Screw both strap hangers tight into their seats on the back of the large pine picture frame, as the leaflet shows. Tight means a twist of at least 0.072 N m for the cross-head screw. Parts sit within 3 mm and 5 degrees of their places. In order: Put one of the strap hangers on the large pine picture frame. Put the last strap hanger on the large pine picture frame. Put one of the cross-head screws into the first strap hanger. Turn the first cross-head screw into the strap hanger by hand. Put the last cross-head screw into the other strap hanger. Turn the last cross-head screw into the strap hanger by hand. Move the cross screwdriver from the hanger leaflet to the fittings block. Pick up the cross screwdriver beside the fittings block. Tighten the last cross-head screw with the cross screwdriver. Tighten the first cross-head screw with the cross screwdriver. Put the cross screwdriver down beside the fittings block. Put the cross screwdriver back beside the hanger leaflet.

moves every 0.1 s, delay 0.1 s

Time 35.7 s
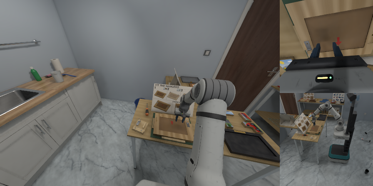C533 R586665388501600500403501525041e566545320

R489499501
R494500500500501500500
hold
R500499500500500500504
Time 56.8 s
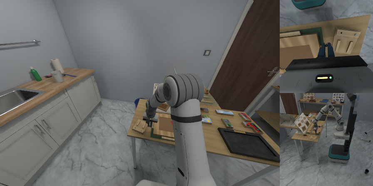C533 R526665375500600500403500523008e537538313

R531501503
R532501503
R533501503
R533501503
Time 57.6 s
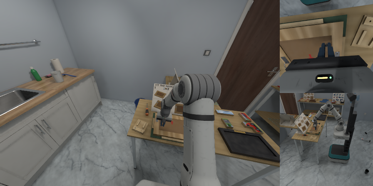C533 R553666378499600500402499522008e550539315

R532499502
R531498501
R532499501
R532501502500499499500
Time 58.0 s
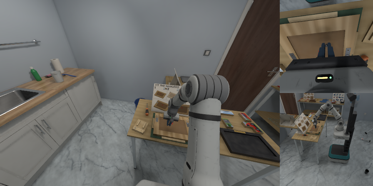C533 R567665379500600500402499522008e557540315

R532501503
R532501503
R532500503
R532501502
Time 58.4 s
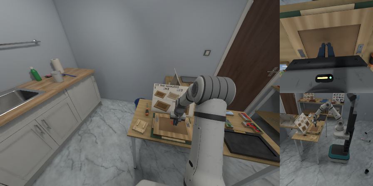C533 R580666380500600500402500521008e563542317

R532500502
R532500502
R532500504500499500500
R532501504
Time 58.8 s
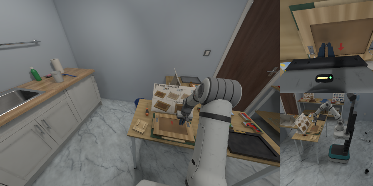C533 R593666382500600500402500520008e570544318

R533501504
R532501503
R526506503
R518510504
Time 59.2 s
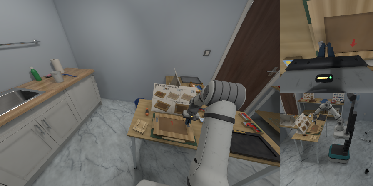C533 R606667383500600500402500520008e577548319

R511512504
R507509503
R503505501
hold
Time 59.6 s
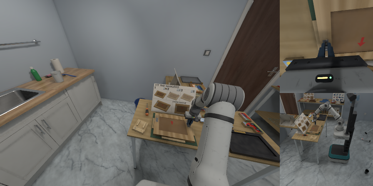C533 R610671385500600500402500520008e579551322

hold
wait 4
R501501500
R501502499
R501502499
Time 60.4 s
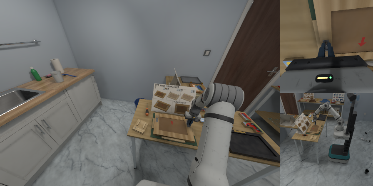C533 R610672385500600500402500520008e579552322

R500502499
hold
hold
hold
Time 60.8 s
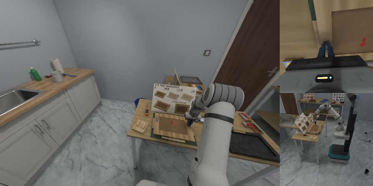C533 R610672384500600500402500520008e580552322

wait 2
R500500500
R500501500
hold
R500501500
hold
R500501500
hold
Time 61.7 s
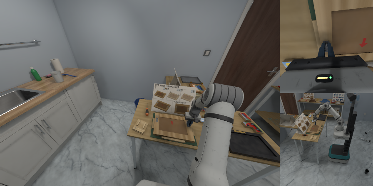C533 R610673384500600500402500520008e580552322

hold
R500501500
hold
R500501500
R500501500
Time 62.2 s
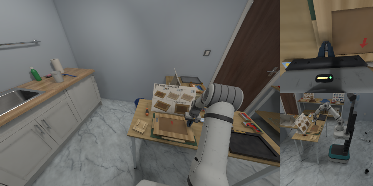C533 R610673384500600500402500520008e580552322

hold
R500501499
R500501499
R499501500
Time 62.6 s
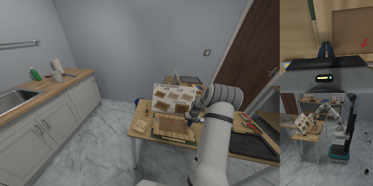C533 R610674384500600500402500520008e580553323

R499501500
R499501499
R500501499
R500501500
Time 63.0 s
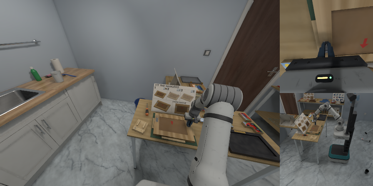C533 R610674385500600500402500520008e580553323

R500501500
R500501500
R500501500
hold
R500500500
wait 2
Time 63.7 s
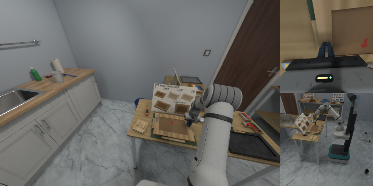C533 R610675385500600500402500520008e580553323

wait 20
R500500500500501500500
R500500500500507500500
R500500500500513500500
R500500500500516500500
R500500500500516500500
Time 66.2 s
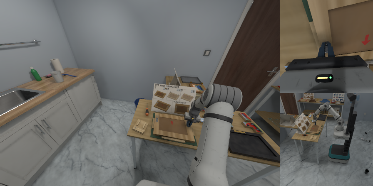C533 R610675385500600500406500535008e580553323

R500500500500516500500
R500500500500516500500
R500500500500516500500
R500500500500516500500
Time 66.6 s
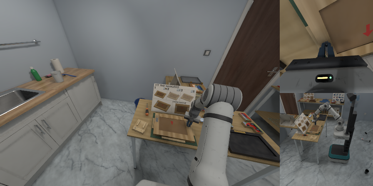C533 R610675385500600500417500556008e580553323

R500500500500516500500
R500500499500516500500
R500500499501516500500
R499500500501515500500
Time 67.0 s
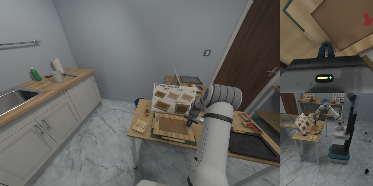C533 R610675385500600500432500573008e580553323

R499500500500515500500
R500500500500516500500
R500500500500516500500
R500500500500516500500
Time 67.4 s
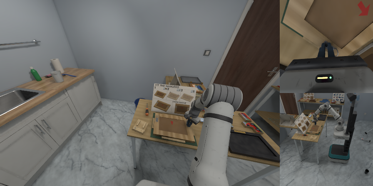C533 R610675385500600500450500587008e580553323

R500500500500516500500
R500500500500514500500
R500500500500509500500
hold
